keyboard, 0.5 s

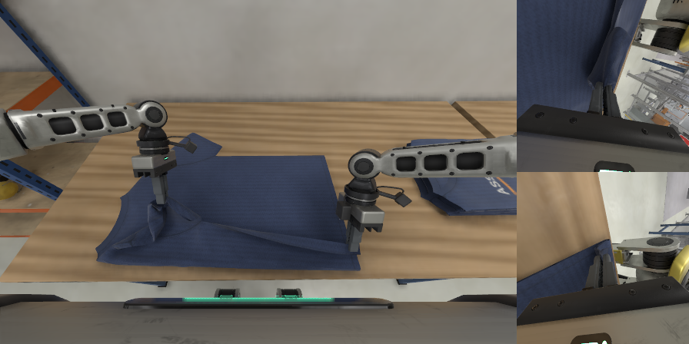R 235 467 110, 0 78 -63, 0 -63 -78, 4. L -252 418 215, 0 78 -63, 0 -63 -78, 4. Base. Head 0 54. Camera 1314, 0 81 58, 100 0 0

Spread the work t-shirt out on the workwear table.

R> f11 w5 k6 x3 L> f40 w15 k6 z3
